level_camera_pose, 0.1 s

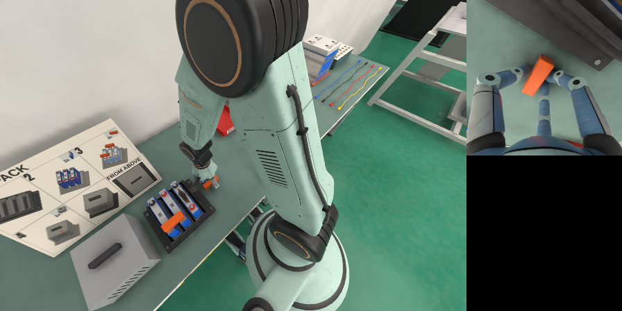R -107 635 280, 2 100 -1, -68 2 74, 23, tips 0 -35 146, 9 6 146, -10 6 146. Base. Camera 650, 0 84 54, 100 0 0
R473659320502600499432502574023t500500500i500500500m500500500 B500500500

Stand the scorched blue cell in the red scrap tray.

R473659320502600499432502574035t500502500i509505505m490505504
